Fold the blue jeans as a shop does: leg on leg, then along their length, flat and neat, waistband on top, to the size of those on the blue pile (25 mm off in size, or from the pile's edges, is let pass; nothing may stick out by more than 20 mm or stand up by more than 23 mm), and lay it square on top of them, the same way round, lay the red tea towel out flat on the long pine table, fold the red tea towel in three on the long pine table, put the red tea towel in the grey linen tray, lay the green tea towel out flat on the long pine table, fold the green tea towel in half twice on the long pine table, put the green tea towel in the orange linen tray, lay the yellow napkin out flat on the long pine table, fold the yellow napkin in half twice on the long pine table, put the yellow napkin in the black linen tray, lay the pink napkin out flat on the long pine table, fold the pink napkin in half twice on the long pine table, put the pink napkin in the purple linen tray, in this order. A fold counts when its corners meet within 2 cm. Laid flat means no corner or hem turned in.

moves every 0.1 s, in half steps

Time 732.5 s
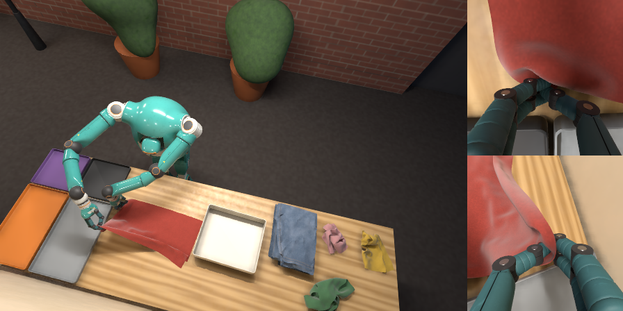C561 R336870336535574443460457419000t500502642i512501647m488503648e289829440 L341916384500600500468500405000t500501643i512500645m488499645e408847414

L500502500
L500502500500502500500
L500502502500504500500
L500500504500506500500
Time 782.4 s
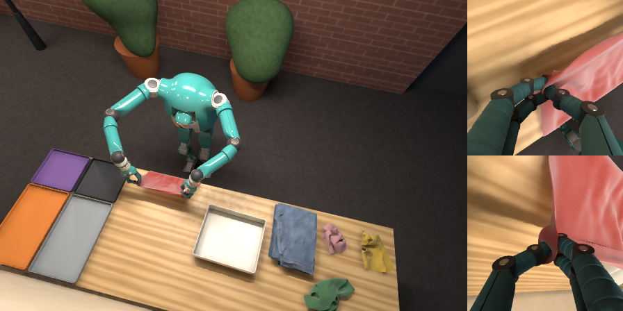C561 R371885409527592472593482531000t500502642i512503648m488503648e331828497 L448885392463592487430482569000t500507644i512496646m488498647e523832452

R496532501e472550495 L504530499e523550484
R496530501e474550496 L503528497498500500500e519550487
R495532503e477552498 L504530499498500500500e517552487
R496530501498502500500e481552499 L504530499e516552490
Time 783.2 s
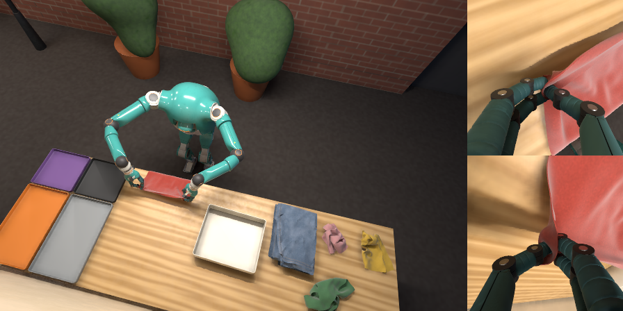C561 R371900409527592470593482531000t500502642i512503648m488503648e324851494 L448901392462591485430482569000t500508644i512496646m488498647e528855447

R496528501e490546500 L504524499498500500500e507544496
R494526501e492544500 L504524499e507542496
R496522501499500502500e491544498 L504522499e505542495
R496514501e494542500 L504514499498500500500e505538495
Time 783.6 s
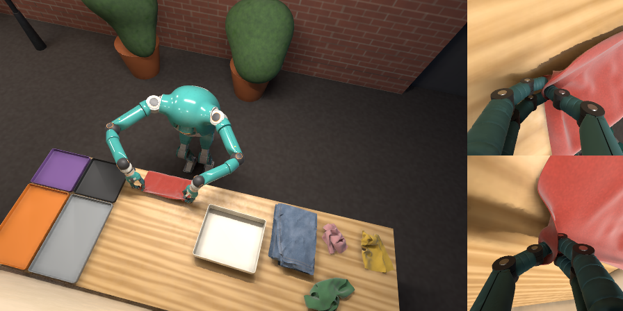C561 R371907409527591469593483532000t500502642i512503648m488503648e322861494 L448907392462591485430483570000t500508644i512496646m488498647e529865445

Re496526501 L504500499e504520499
R496494501 Le502504501
hold
hold
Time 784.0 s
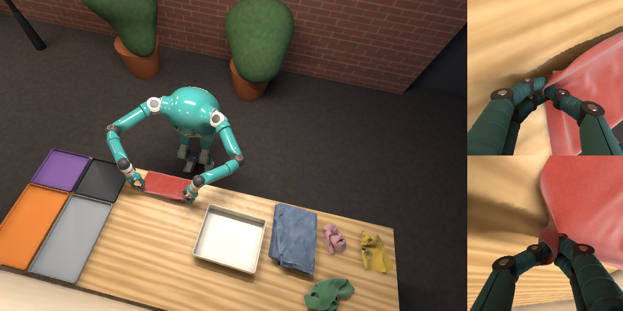C561 R371907409527591469593484532000t500502642i512503648m488503648e322864493 L448907392462591484430483570000t500508644i512496646m488498647e529867445

hold
hold
hold
hold
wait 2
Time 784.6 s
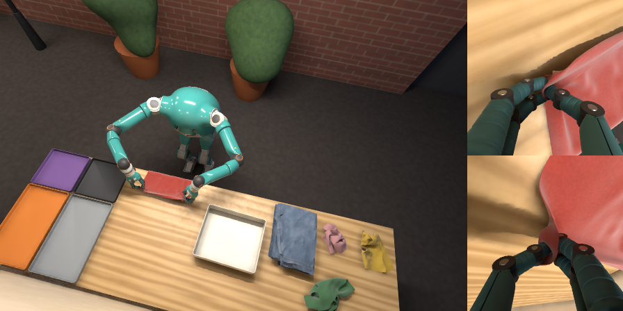C561 R371907409527591469593484532000t500502642i512503648m488503648e322864493 L448907392462591484430483570000t500507644i512496646m488498647e529868445

hold
hold
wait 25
R495500495 L502496491
R492500485 L500496484
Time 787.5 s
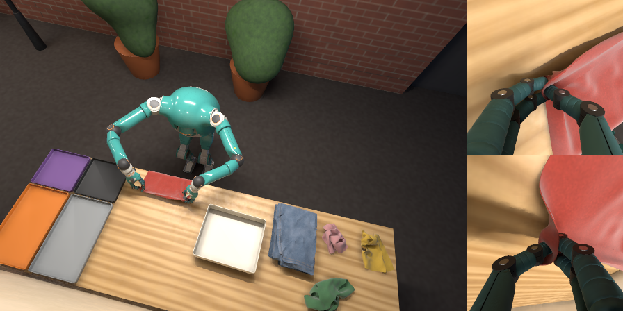C561 R371907408527591469593484532000t500502642i512503648m488503648e322864493 L448907390462591484430483570000t500507644i512496646m488498647e529868445

R489500474498502500500 L497496472498500499500
R489498466 L492496461
R488496462 L491496457
R485496458498500500500 L491498457
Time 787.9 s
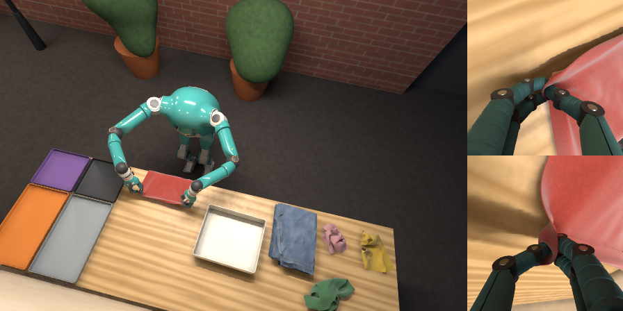C561 R369907400527591468594484532000t500502642i512503648m488503648e326864489 L446907382462591483430484570000t500507644i512496646m488498647e523867442

R487498458 L493498456498502500500
R490498459 L496498460
R494498467 L498496467
R495496479498502500500 L500494477
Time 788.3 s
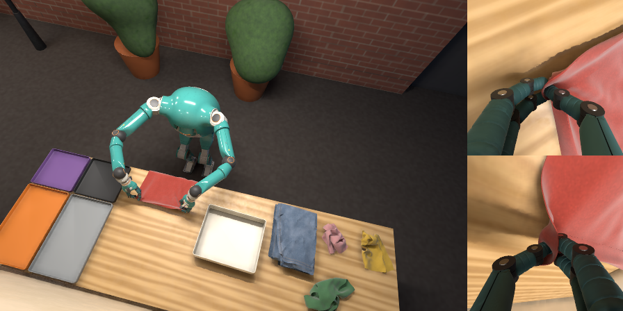C561 R368907392527591468593484532000t500502642i512503648m488503648e333864483 L444907375462591483431484570000t500507644i512496646m488498647e515867440

R496496491
L501496496
L501498498498500499500
hold
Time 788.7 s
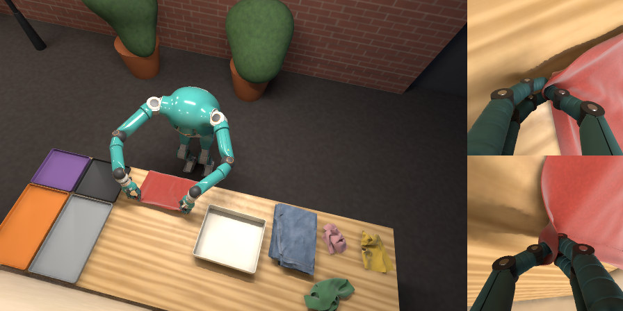C561 R368907392526591467594484531000t500502642i512503648m488503648e333864483 L444906374462591482431485570000t500507644i512496646m488498647e514866440

hold
hold
hold
hold
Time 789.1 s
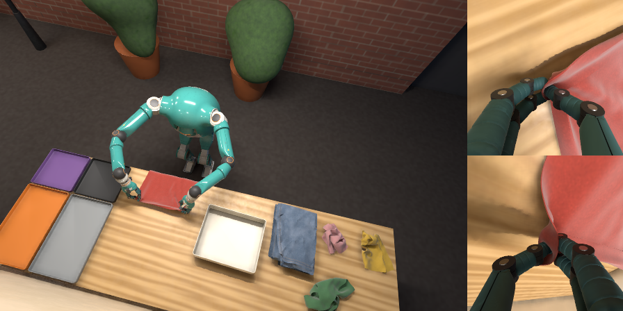C561 R368907392526591467594484531000t500502642i512503648m488503648e333864483 L444906374462591482431485570000t500507644i512496646m488498647e514866440

hold
L504498501 B501500500
B506500500
B516500500
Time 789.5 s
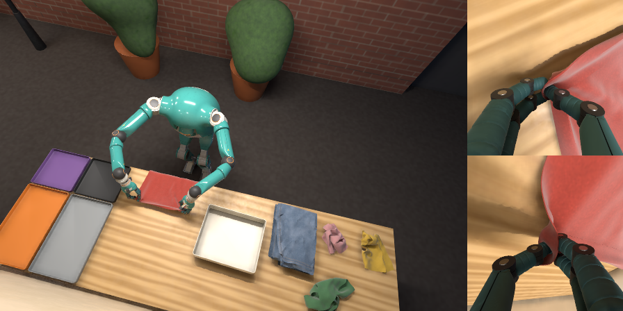C561 R367906390526591467594484531000t500502642i512503648m488503648e333864482 L444906373462591482431485571000t500507644i512496646m488498647e514866439

R495502497 B529500500
B540500501
B549500501
B556501501
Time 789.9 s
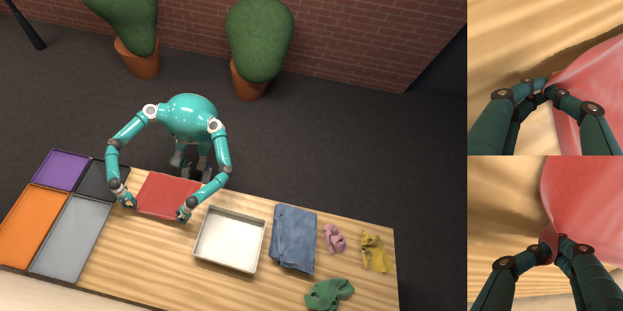C561 R363906372526591467594484532000t500502642i512503648m488503648e330864466 L440906355462591482431485570000t500507644i512496646m488498647e511866424

B562501501
B565500501
B565500501
B564500501
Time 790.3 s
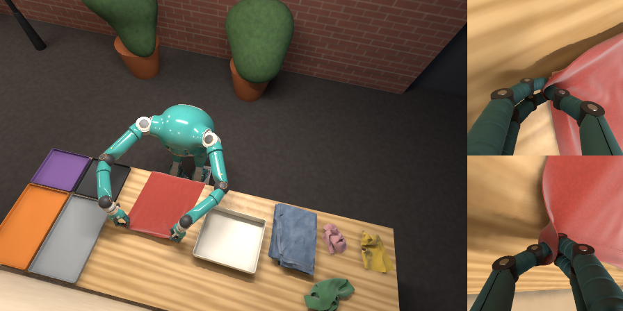C561 R357907344527591467593484532000t500502642i512503648m488503648e323864439 L434907327462591482430485570000t500507644i512496646m488498647e505866397

B560501501
B554501501
B546500501
B537500500
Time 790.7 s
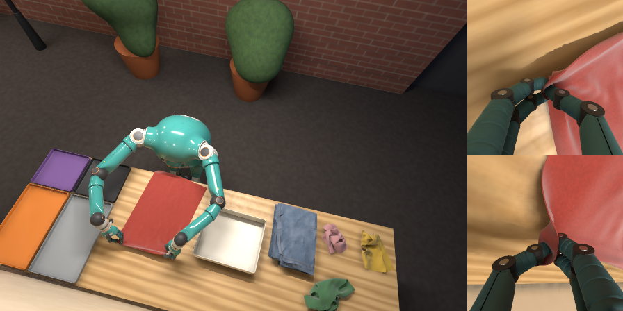C561 R353907322527591467593484532000t500502642i512503648m488503648e318864415 L429907305462591482430485570000t500507644i512496646m488498647e499866374

B526500500
B514500500
hold
hold
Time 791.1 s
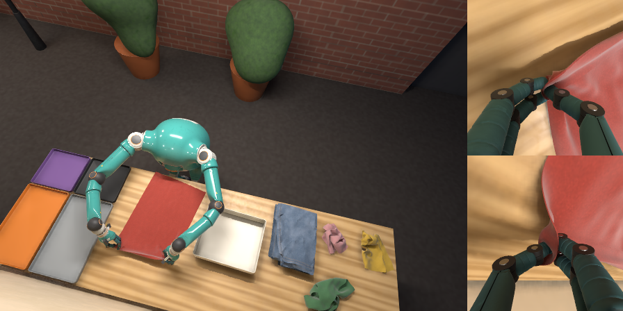C561 R351907317527591467593484532000t500502642i512503648m488503648e317864408 L428907300462591482430485570000t500507644i512496646m488498647e498866366

hold
hold
hold
hold
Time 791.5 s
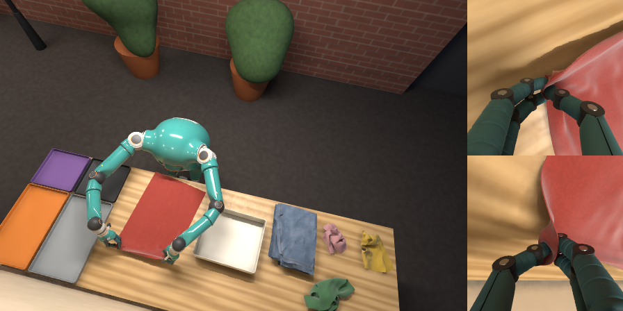C561 R351907317527591467593484532000t500502642i512503648m488503648e317864408 L428906300462591482430485570000t500507644i512496646m488498647e498866367

hold
R500500500 L500500500
hold
hold
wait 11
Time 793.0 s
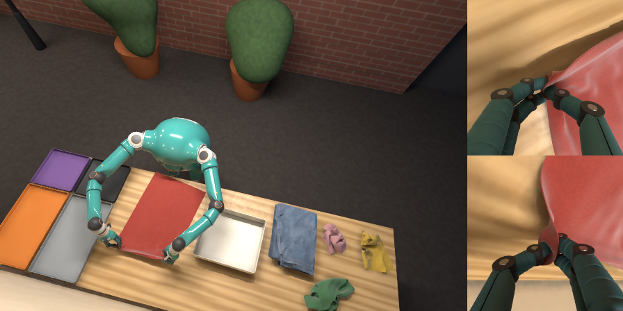C561 R352907317527591467593484532000t500502642i512503648m488503648e317864408 L428907300462591482430485570000t500507644i512496646m488498647e497866367

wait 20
R499508496 L502506501
R498518492 L500514502
R498522490 L500520502
R497522488 L500518502500500502500
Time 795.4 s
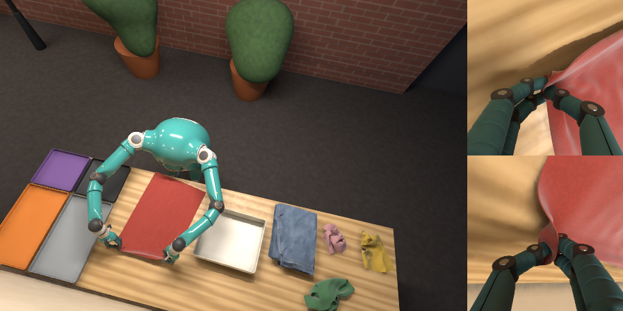C561 R351910315527591467593484532000t500502642i512503648m488503648e318865407 L428909300462591482430485570000t500507644i512496646m488498647e498868367

R499520488 L503518503
R500518490500502500500 L503516503
R500510492 L503512503
R499504496
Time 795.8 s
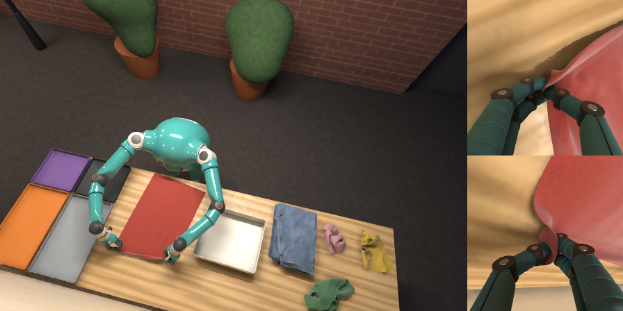C561 R351914313527591467594484532000t500502642i512503648m488503648e320867405 L428913301462591482430484570000t500507644i512496646m488498647e499870367

L500500500
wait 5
Ri500477486m500478486 Li500517491
Rt500506495i500488491m500488491 Lt500487493i500508495m500511493
Rt500486502i500508497m500509497 Lt500506499i500490499m500490498
Rt500475504i500516498m500520499 Lt500520502i500479501m500481499
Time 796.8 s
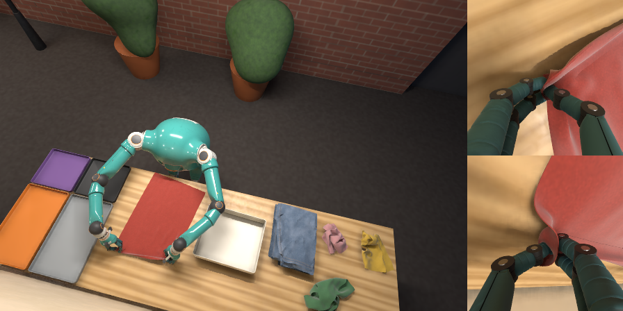C561 R351913313526591467594484532000t500501640i512505647m488504647e320867405 L428913301462591482430484570000t500508643i512494645m488496647e499870367

Rt500470506i500524500m500521500 Lt500523502i500476501m500480499
Rt500469505i500523500m500523500 Li500483502m500479501
Rt500487501i500512500m500511500 Lt500507500m500488500
Rt500497500i500504500 Lt500501500i500498500m500494500
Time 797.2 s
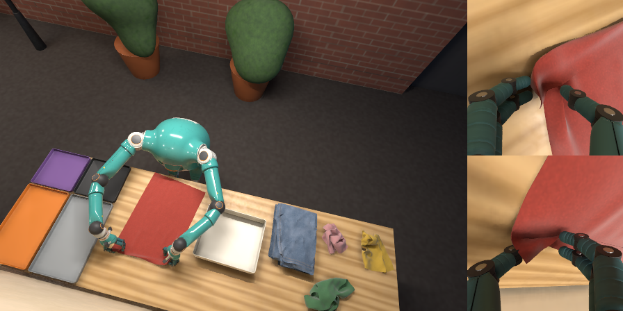C561 R351913313526591467594484531043t500469646i512529646m488528646e320867405 L428913301462591482430484570040t500530645i512472647m488474647e499870367

Ri500499500m500499500
Rm500499500 L500500500
hold
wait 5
L500496500
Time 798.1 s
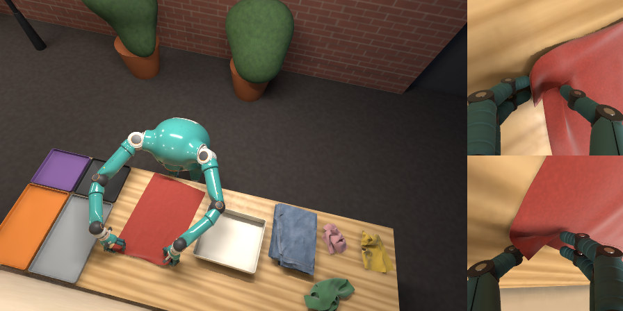C561 R351913313526591467594484531040t500471646i512528646m488528646e320867405 L428913301462591482430484570040t500529645i512472646m488472646e499870367

R500498502 L500492498
L500490498
L498492499
hold
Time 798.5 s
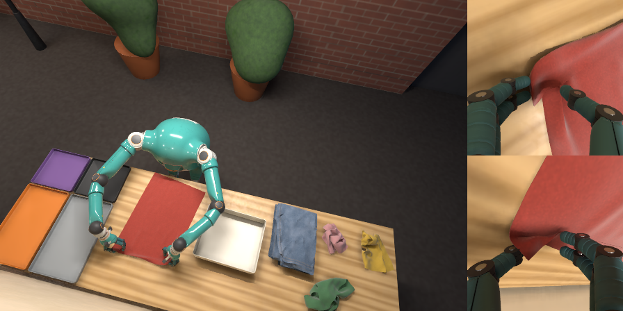C561 R351913313526591467594484531040t500471646i512528646m488528646e320867406 L428911301462591482430484570040t500529645i512472646m488472646e499869367

L500500500
hold
hold
R497490503 L504494501
R494478508 L511486502
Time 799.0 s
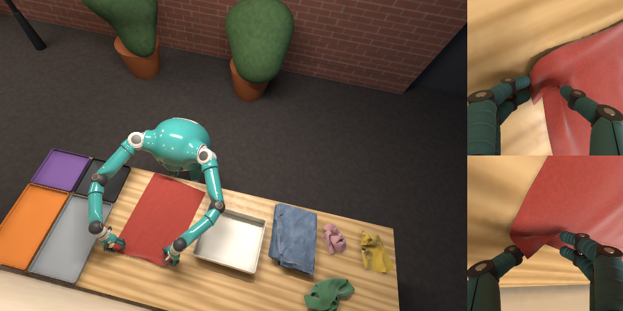C561 R351912314526591467594484531040t500471646i512528646m488528646e320866406 L429910301462591482430484570040t500529645i512472646m488472646e499869367

R492464510 L517474504
R491458513500498502500 L522466507
R496452515498492507500 L519458510498498499500
R500450516495488512500 L510456514497494497500
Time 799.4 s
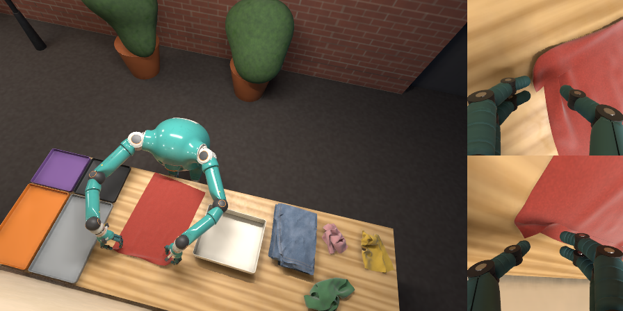C561 R350902317525591466593488535040t500471646i512528646m488528646e317862407 L433902302463591481429486569040t500529645i512472646m488472646e503865368

R504452516494484516500 L504454516495490497500
R505456513492480518500 L499458515495488497500
R505456513492480518500 L497462513495488497500
R506458515492480518500 L495464514495490495500
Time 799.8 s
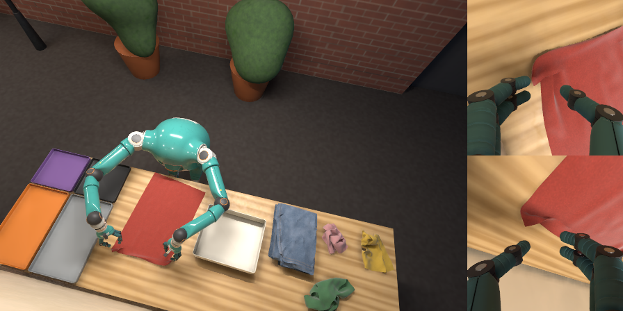C561 R350892320517592464588503548040t500471646i512528646m488528646e315857409 L432893305467591474423490563040t500529645i512472646m488472646e505861369

R508462515492480518500 L497464513495490495500
R510470514492480518500 L497466513495490495500
R513478511492484516500 L494472510497490497500
R512484507493486514500 L493480506497492497500
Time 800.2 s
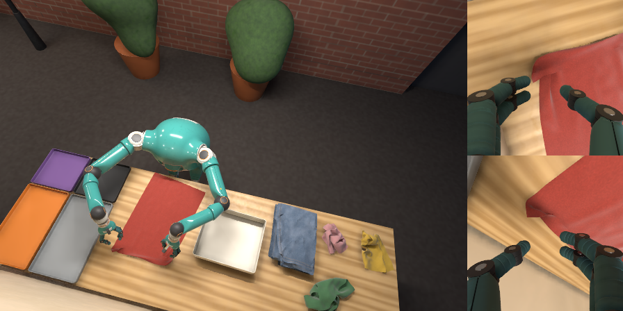C561 R353886322510591460579517559040t500471646i512528646m488528646e314853410 L432887308472591469418494558040t500529645i512472646m488472646e505857369

R510490506496490509500 L492486502497494497500
R507494504498494507500 L495492503
L497496503500498500500
R502500500500498500500
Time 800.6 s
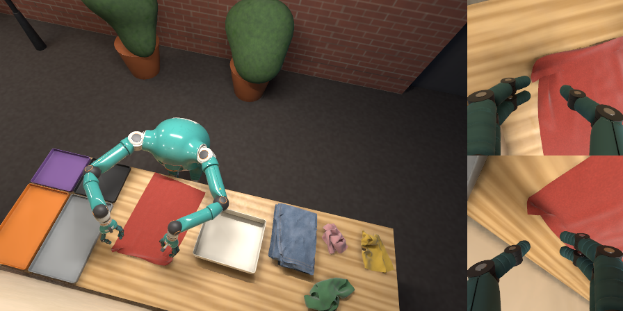C561 R354885323508591459576521562040t500471646i512528646m488528646e314851411 L431885308473591467417496556040t500529645i512472646m488472646e504856368

hold
hold
R500500500500496502500t500504500i500496500m500496500 L500500498t500496500i500504500m500504500
R500500500499492506500t500505500i500495500m500495500 Lt500495500i500505500
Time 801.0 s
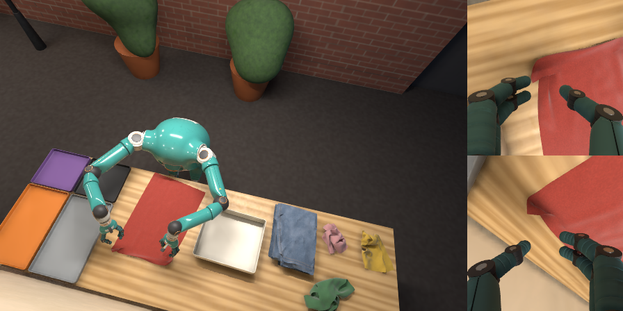C561 R354885323508591459574522564037t500472646i512526646m488526646e314852410 L431885308473591467417496556037t500527645i512474646m488474646e504856368

R500502498498486509500t500505500 L500500498498498500500t500495500m500504500
R501502498498480511500t500505500i500495500m500496500 L500502500498496500500t500495500i500505500m500504500
R501502498499474515500t500505500i500495500m500496500 L500502498500494498500t500495500i500505500m500504500
R503500497498470519500t500505500m500496500 L499502496500494498500t500495500m500504500
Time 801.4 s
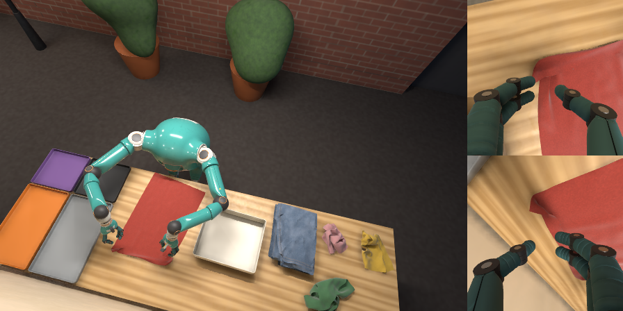C561 R354886323506591459560529574025t500479645i512521646m488521646e315851410 L431885308475590465415497553025t500521645i512479646m488478646e504856368

R503502497496468519500t500505500i500495500m500496500 L499502496498496500500t500495500i500505500m500504500
R505502497498468519500t500505500i500495500m500496500 L499504494498496500500t500495500i500505500m500504500
R507504496498468519500t500505500m500496500 L499504494498494500500t500495500m500504500
R509504494498468519500t500505500i500495500m500496500 L499504496500494500500t500495500i500505500m500504500
